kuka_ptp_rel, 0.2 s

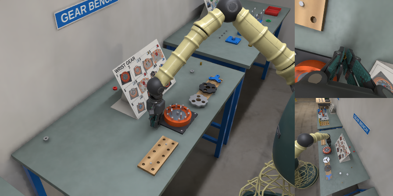R joints 129 12 33 97 -44 -49 -23, 766 -56 29, -1 0 -100, 93 -36 -1, 9. Torso joints 554. Base. Camera 569 972 1019, 18 -76 -62, -98 -22 -1

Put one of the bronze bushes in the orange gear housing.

GRIP(6.1)
